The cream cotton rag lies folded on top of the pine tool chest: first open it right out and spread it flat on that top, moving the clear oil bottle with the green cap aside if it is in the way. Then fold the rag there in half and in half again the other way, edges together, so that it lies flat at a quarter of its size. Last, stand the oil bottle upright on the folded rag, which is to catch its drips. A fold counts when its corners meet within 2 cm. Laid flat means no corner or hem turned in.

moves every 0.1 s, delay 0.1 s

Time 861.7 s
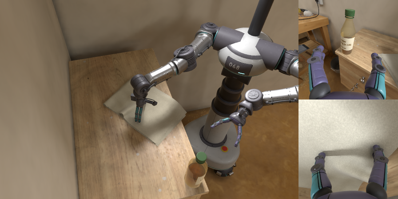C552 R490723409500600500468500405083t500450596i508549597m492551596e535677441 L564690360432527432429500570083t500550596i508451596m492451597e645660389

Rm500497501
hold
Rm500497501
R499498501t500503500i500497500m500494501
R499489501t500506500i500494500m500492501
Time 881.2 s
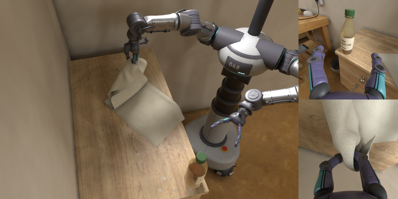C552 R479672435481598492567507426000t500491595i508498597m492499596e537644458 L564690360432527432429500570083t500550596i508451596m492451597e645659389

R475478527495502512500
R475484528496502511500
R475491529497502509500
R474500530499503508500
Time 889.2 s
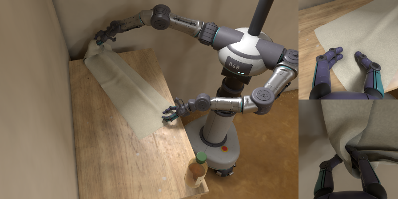C552 R429711510424565509518535408000t500491595i508498597m492499596e512662493 L516722402413549496507521598022t500519597i508485596m492486596e608693399

R519501505498502487500 L504502479499498500500
R519501505498502487500 L502502483500497500500t500492497i500504499m500503499
R520501505498501487500 L500502486t500486496i500507498m500508498
R520502504498501487500 L498502488499498499500t500482493i500511496m500512496
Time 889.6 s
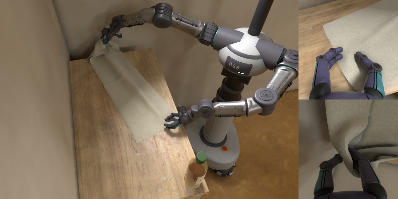C552 R438711512439578509522528407000t500491595i508498597m492499596e514658489 L517723393413549493504521598022t500519596i508485596m492485596e609691398

R520502504498502487500 L497501489499498499500t500484494i500509497
R519502505498502487500 L497501489500498499500t500494498i500505499m500504499
R519503504498501487500 L496501490500498500500t500512506i500491504m500487505
R520503504498501487500 L495501491500498500500t500513506i500489504m500483506
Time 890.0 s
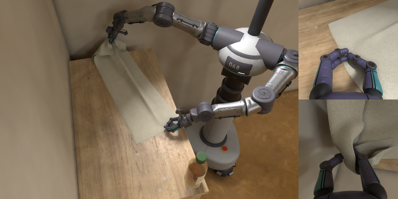C552 R448712514456589508524520405000t500491595i508498597m492499595e514656488 L516723388414550491501521598000t500503590i508495593m492498592e607691399

R520503505498502487500 L495501491500498500500m500481506
R519503504498502487500 L497501493500498500500t500505501m500484503
R519504504498501487500 L499501495500498499500t500504501m500489502
R520504505497501487500 L500501496500498499500m500500499
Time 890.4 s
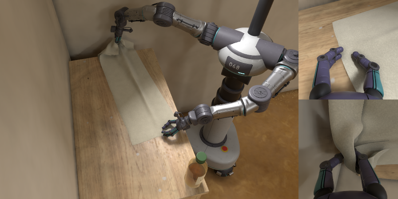C552 R457714516474596505526512404000t500491595i508498597m492499595e515656488 L514723385414549488499521598020t500514596i508485597m492481598e605692402

R520504505497502487500 L500502496t500503501m500506499
R519504504497502488500 L500502496500498500500m500507499
R518504504497502489500 L500502496t500501500m500505499
R511503502498501493500 L500502497499499499500
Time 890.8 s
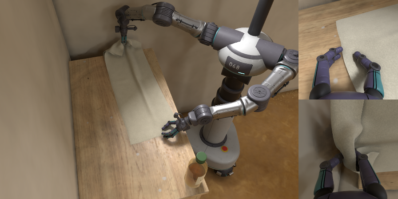C552 R466716518493600501525503403000t500491595i508498597m492499595e514657490 L514722383414549486496521598022t500517596i508485597m492482597e604692402

R503501500500500497500
hold
Lt500499500
hold
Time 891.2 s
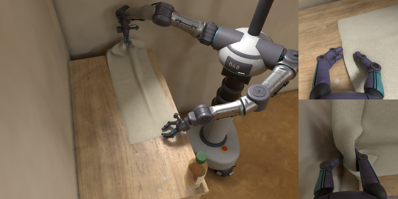C552 R469717518500600500524500403000t500491595i508498597m492499595e514657490 L514722383414550485495521598021t500517596i508485597m492484596e604692403

hold
R500502501t500522485i500483487m500486490 Lt500499500
R500507502t500508496i500500497m500502498
R499510502t500492500i500518500m500517501
R499510502t500487501i500520500m500521501 Lt500499500
R500510503t500485502i500521500m500520501
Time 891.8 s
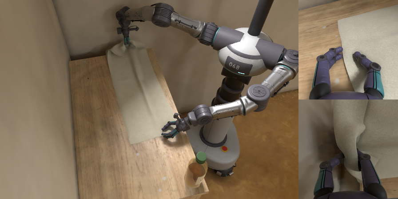C552 R468719519500600500524500403000t500492594i508503596m492503595e513659491 L514723383414550485495521598020t500517596i508485597m492484596e604692403

R499510503t500492501i500511500m500510501
R499507502 Lt500499501
hold
L502502495500498500500
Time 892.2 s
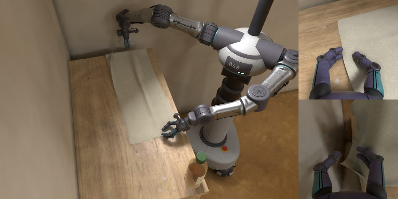C552 R468723520500600500524500403031t500479596i508521596m492521597e512661492 L514723383414550485495521598020t500516596i508485597m492484596e604692403

Rm500499500 L503502489500497501500
L504502485500496501500
L505502484499496501500
L505502484499496501500
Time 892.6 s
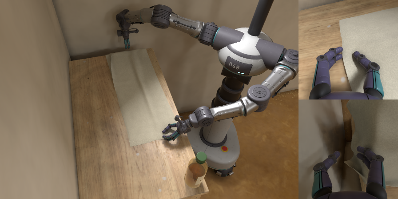C552 R468723520500600500524500403031t500478596i508521596m492520597e512661492 L515722379414548482491521597020t500516597i508485597m492484596e604692402

L505502484499496501500t500500499
L505502484499496501500
L505502484499495501500
L505502485500496501500t500499500
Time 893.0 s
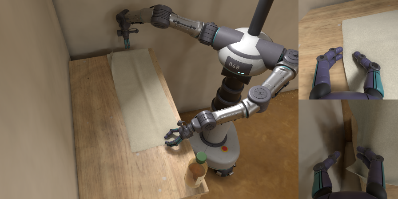C552 R468723520500600500524500403031t500478596i508521596m492520597e512661492 L517723373414546477485522596020t500516596i508485597m492484596e605693402

L505502485500496501500
L504502485499496501500
L504502484499496501500
L505502484499496501500
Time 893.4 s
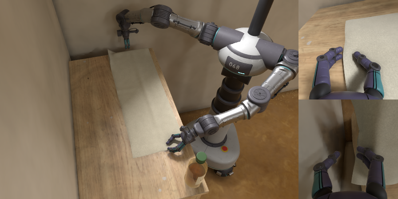C552 R468723520500600500524500403031t500478596i508521596m492520597e512661492 L519723366415544471479522595020t500516596i508485597m492484596e605694403

L505502485499496501500
L504502489e491501511
L502502495500499500500e493500508
Le498500503
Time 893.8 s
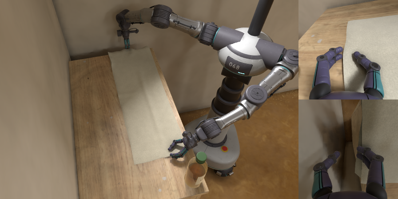C552 R468723520500600500524500403031t500478596i508521596m492520597e512661492 L521723360416542467474522594020t500516596i508485597m492484596e601695407

hold
hold
L500502500
hold
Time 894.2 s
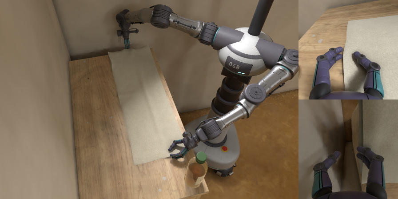C552 R468723520500600500524500403031t500478596i508521596m492520597e512661492 L520723360416542466473522594019t500515596i508485597m492484596e601695407

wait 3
Lt500501501
hold
hold
R500489499m500499500 L501491499e512495485
R500479499t500505499i500497500m500496499 L503482500e520487476
R501475498500499500500t500501500i500499500m500499500 L506479503e519482478
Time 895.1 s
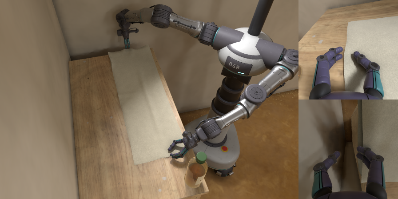C552 R468722520500600500524500403031t500478596i508521596m492520597e512661492 L520721360416542466473522594020t500516596i508485597m492484596e603694404

R501477493500496500500 L506475506t500500499e518477483
R501481486500492500500 L505474512500502499500e517476486
R501487477500487500500 L505475522501505498500
R501493470500484500500 L504476531501507498500
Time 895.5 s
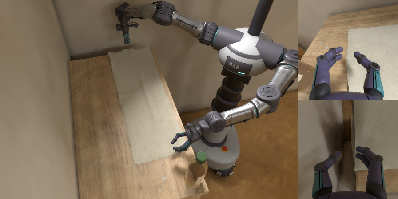C552 R468712517500600500530500405028t500480596i508520596m492519597e515655489 L523711363416543467475523594020t500516596i508485597m492484596e611685396

R502496467500482500500e507496477 L504478536501508497500
R502497466500482500500e507499475 L504478537501509497500
R502497466499482500500e507498478 L504478537501509497500
R502497466499481500500e508496482 L504478538501509497500
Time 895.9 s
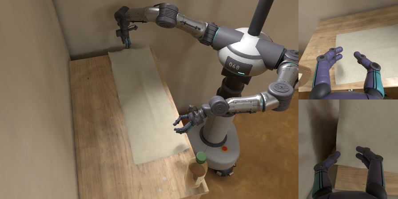C552 R469709501500600500557500418028t500480596i508520596m492519597e519652477 L525699380414547479489523597020t500516596i508485597m492484596e617674393

R502497466500481500500e508496484 L503478538501509497500
R502497467500482500500 L503481531501508498500
R502497466500482500500 L502490517
R502497466500482500500
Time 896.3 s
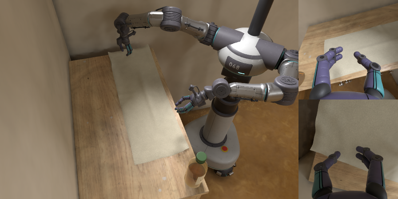C552 R470708487500600500576500435028t500480596i508520596m492519597e521651472 L526692394414550490501522598020t500516596i508485597m492484596e618669393

R501496466500482500500
R501496466500481500500
R502497466500481500500
R502497467500482500500
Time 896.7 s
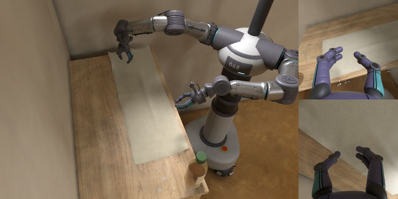C552 R470707472500600500591500459028t500480596i508520596m492519597e524652466 L526691395414550490502521598020t500516596i508485597m492484596e618668393

R502497467499482500500
R502498466499482500500
R501501466500482500500
R500505466500483500500
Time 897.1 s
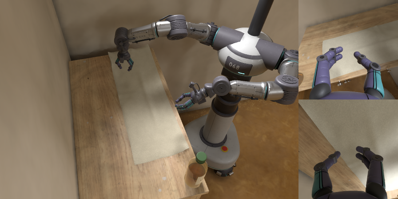C552 R471706457500600500599500486028t500480596i508520596m492519597e526654461 L526691395414550490502521598020t500516596i508485597m492484596e618668393

R499511466500483500500
R499516467500484500500
R498519466500484500500
R498517472499487500500
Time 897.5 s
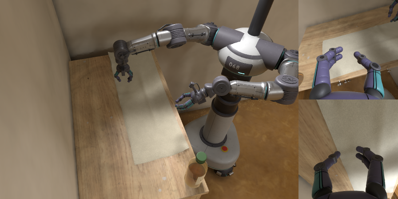C552 R471711442500600500599500512028t500480596i508520596m492519597e524662457 L526691395414550490501521598020t500516596i508485597m492484596e618668393

R499509486499494500500
hold
hold
hold
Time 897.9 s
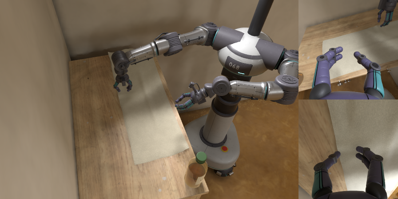C552 R470715434500600500597500524028t500480596i508520596m492519597e521670457 L526691395414550490502521598020t500516596i508485597m492484596e618668393

hold
R500509501
R499519501501499500500
R499519501
R499513501
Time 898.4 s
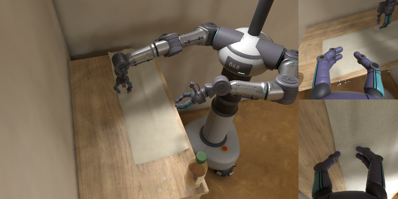C552 R470719434500600500597500524028t500480596i508520596m492519597e520672456 L526691395414550490501521598020t500516596i508485597m492484596e618668393

R500506500
hold
hold
Rt500501500i500499500m500498500
Rt500505500i500495500m500495500
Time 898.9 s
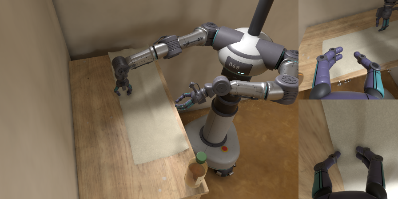C552 R470723434500600500597500525028t500480596i508520596m492519597e520674456 L526691395414550490502521598020t500516596i508485597m492484596e618668393

hold
Rt500505500i500496500m500495500
Rt500505500i500496500m500495500
Rt500505500i500496500m500494500
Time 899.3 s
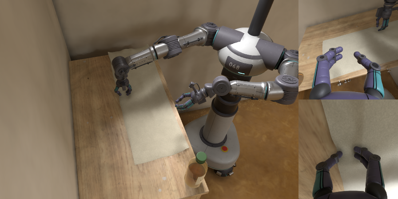C552 R470723434500600500597500525020t500484596i508515597m492515597e520674456 L526691395414550490501521598020t500516596i508485597m492484596e618668393

Rt500505500i500496500
Rt500506499i500496500m500493499
Rt500506499i500496500m500493499
Rt500506499i500495500m500494499
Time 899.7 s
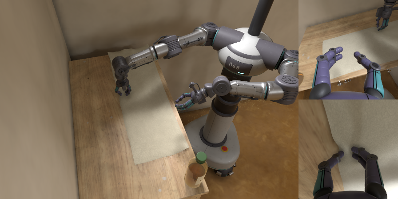C552 R469723434500600500597500525012t500487596i508510597m492511597e520674456 L526691395414550490502521598020t500516596i508485597m492484596e618668393

Rt500505500i500495500m500494500
Rt500505500i500495500m500495500
Rt500505500i500495500m500495500
Rt500506500i500494500m500494500
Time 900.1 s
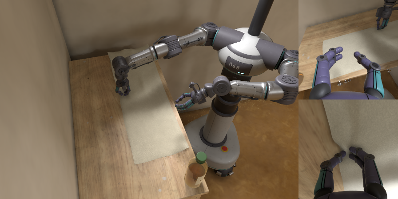C552 R470722434500600500597500525004t500491597i508507597m492505597e520674456 L526691395414550490501521598020t500516596i508485597m492484596e618668393

Rt500502499i500493499m500494500
Ri500492499m500495500
Rt500515493i500488494m500492495
Rt500525484i500481488m500485489
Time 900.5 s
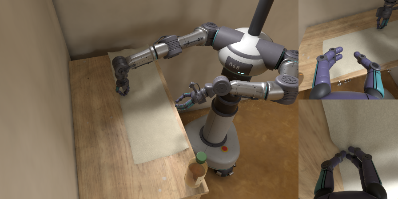C552 R470722434500600500597500525000t500491597i508504598m492499597e520674456 L526691395414550490501521598020t500516596i508485597m492484596e618668393

Rt500529477i500478483m500480483
Rt500522481i500483487m500483486
Rt500513489i500490493m500489492
Rt500505498i500495498m500495497
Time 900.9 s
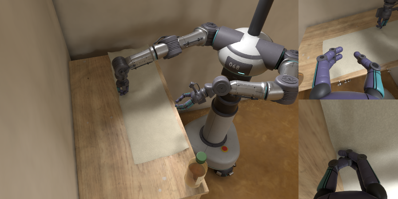C552 R470723434500600501597500525000t500514583i508488587m492486587e520674456 L526691395414550490502521598020t500516596i508485597m492484596e618668393

Rt500503500i500494498m500494497
Rt500482515i500512508m500514508
Rt500481514
hold
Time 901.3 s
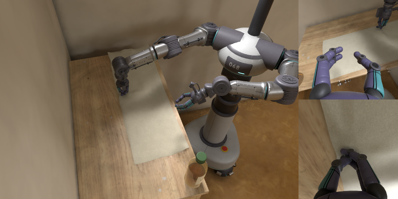C552 R470723434500600501597500525000t500513587i508493593m492492593e520674456 L526691395414550490502521598020t500516596i508485597m492484596e618668393

Rt500509493i500485489m500485490
Rt500515487i500482486m500482487
R502498500i500484488
R509489502t500511490i500488492m500488491
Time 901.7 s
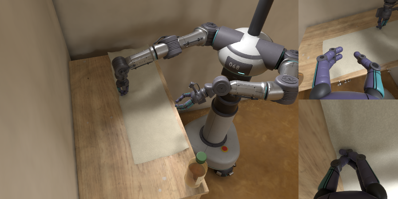C552 R470723434500600501597500525000t500513587i508488590m492488590e520674456 L526691395414550490502521598020t500516596i508485597m492484596e618668393

R516479505t500509492i500491494m500491493
R520474505t500484509i500514507m500515507
R519475505i500515507m500516507
R511485503t500486507i500513505
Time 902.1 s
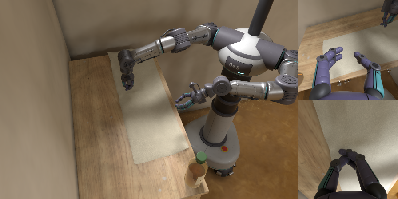C552 R477714436500600500597500525000t500509590i508491593m492491592e527662453 L526691395414550490501521598020t500516596i508485597m492484596e618668393

R504495501
hold
hold
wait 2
R497503497t500492503i500507503m500508503
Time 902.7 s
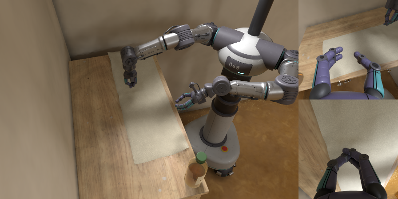C552 R478711437500600501597500525000t500505592i508495594m492496594e531658452 L526691395414550490502521598020t500516596i508485597m492484596e618668393

R495507494t500487504i500513504m500513504
R495509493t500479504i500520504m500520504
R495508493499501501500t500476503i500522503m500523503
R495508493m500523503
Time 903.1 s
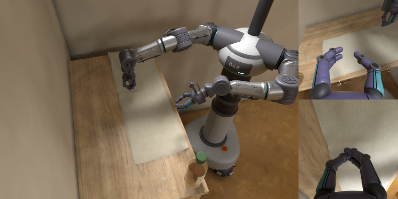C552 R477714434500600501597500525000t500502592i508498594m492498594e529662452 L526691395414550490502521598020t500516596i508485597m492484596e618668393

R495508493t500487500i500514500
R495508493t500494500i500507500
R495507493
R497504496i500501500
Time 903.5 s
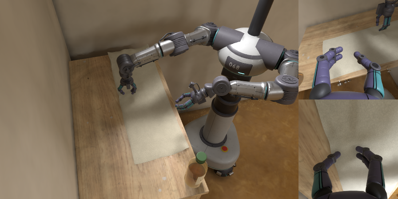C552 R474718431499600500597501524030t500479595i508520597m492520597e526667452 L526691395414550490502521598020t500516596i508485597m492484596e618668393

hold
R500500500t500500501
hold
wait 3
R501504501500500499500
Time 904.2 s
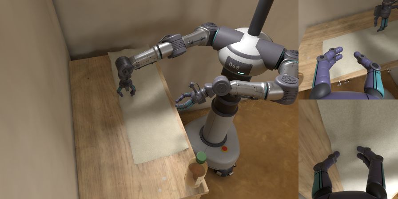C552 R473719430499600500597501524032t500478596i508521597m492521597e524670453 L526691395414550490502521598020t500516596i508485597m492484596e618668393

R501508501
R501509500
R501508500
hold
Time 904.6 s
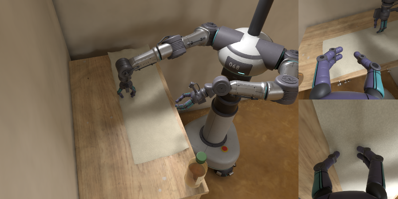C552 R474722430500600500597500524032t500478596i508521597m492521597e524671452 L526691395414550490502521598020t500516596i508485597m492484596e618668393

hold
R500502500
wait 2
Rt500504500i500497500m500497500
Rt500505500i500495500m500495500
Rt500505500i500495500m500495500
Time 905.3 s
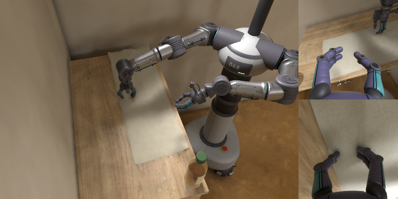C552 R474723430500600500597500524030t500479596i508520597m492520597e524671452 L526691395414550490502521598020t500516596i508485597m492484596e618668393

Rt500505500i500495500m500495500
Rt500505500i500495500m500495500
Rt500506500i500495500m500495500
Ri500494500m500494500
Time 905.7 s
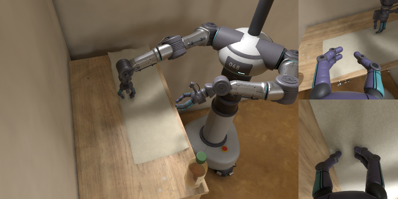C552 R474723430500600500597500524023t500482596i508516597m492516597e524671452 L526691395414550490501521598020t500516596i508485597m492484596e618668393

Rt500506500i500494500m500494500
Rt500501500i500494500m500494500
Ri500494499m500494499
Rt500500499i500493499m500494499
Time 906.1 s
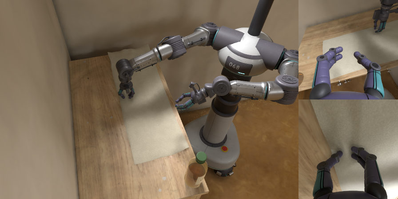C552 R474723430500600500597500524015t500484597i508510597m492509597e524671452 L526691395414550490501521598020t500516596i508485597m492484596e618668393

Rm500494500
Ri500495500m500495500
Ri500495500m500495500
Ri500494500m500494500
Rt500501500i500493499m500494499
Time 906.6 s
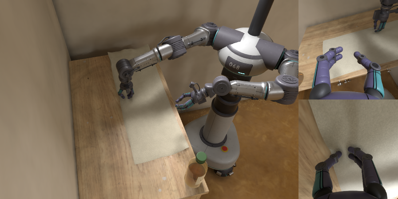C552 R474723430500600500597500524011t500482596i508504598m492504597e524671452 L526691395414550490501521598020t500516596i508485597m492484596e618668393

Rt500505499i500495498m500496498
Rt500517494i500487493m500488493
Rt500527486i500480487m500481487
Rt500527483i500480485m500481486
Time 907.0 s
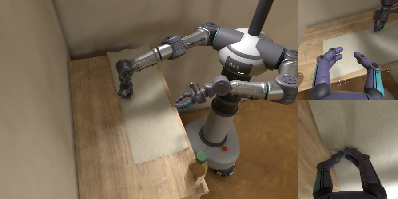C552 R474723430500600500597500524000t500491594i508496594m492496594e524671452 L526691395414550490502521598020t500516596i508485597m492484596e618668393

Rt500520487i500485489m500484489
Rt500512492i500490493m500489493
Rt500508495i500492496m500492496
Rt500508495i500492495m500492495
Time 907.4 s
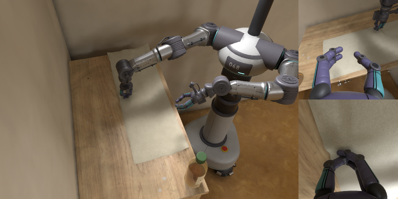C552 R474723430500600500597500524000t500505587i508486589m492486589e524671452 L526691395414550490502521598020t500516596i508485597m492484596e618668393

Rt500487509i500515507m500515507
Rt500488510
Rt500513493i500490491m500490491
Rt500515489i500485488m500485488
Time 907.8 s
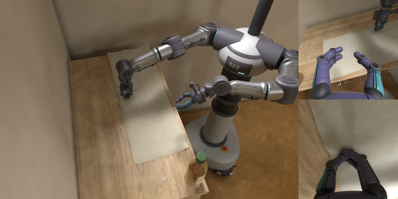C552 R474723430500600500597500524000t500503591i508493593m492493593e524671452 L526691395414550490502521598020t500516596i508485597m492484596e618668393

R500495500t500508494i500492494m500492494
R499490500t500492503i500514504m500514504
R498488500t500472508i500531507m500531507
R498488500t500472507i500529506m500529506
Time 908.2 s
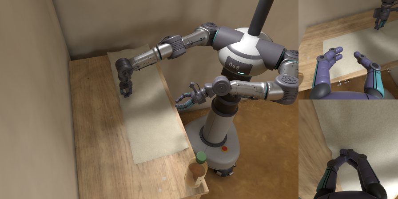C552 R473720430500600500597500524000t500505590i508493592m492493592e524671453 L526691395414550490502521598020t500516596i508485597m492484596e618668393

R499491500t500476505i500523504m500523504
Rt500487501i500515501m500515501
Ri500508500m500508500
Rt500497499
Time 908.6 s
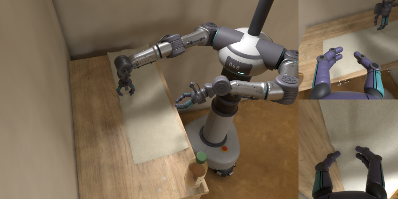C552 R473718430500600500597500524031t500478597i508520597m492520597e523670454 L526691395414550490502521598020t500516596i508485597m492484596e618668393

hold
Rt500499500
Rt500499500
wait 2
R500500501500492500500
R499500501500484500500
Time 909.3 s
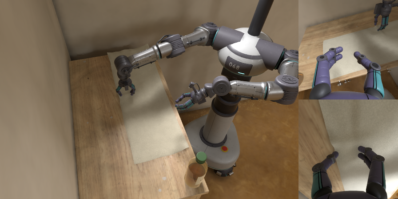C552 R473718430500600500597500526036t500476596i508523597m492523597e523670454 L526691395414550490502521598020t500516596i508485597m492484596e618668393

R498500502500481500500
R498501502500481500500
R499501501500481500500
R499500502501482500500
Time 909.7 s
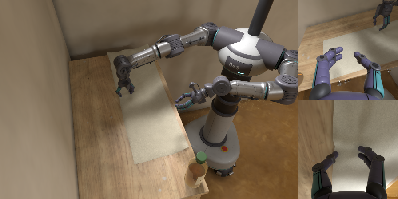C552 R472718431500600500586500552036t500476596i508523597m492523597e522671454 L526691395414550490502521598020t500516596i508485597m492484596e618668393

R499500502501482500500
R499500502500482500500
R499500502500482500500
R499500501500481500500
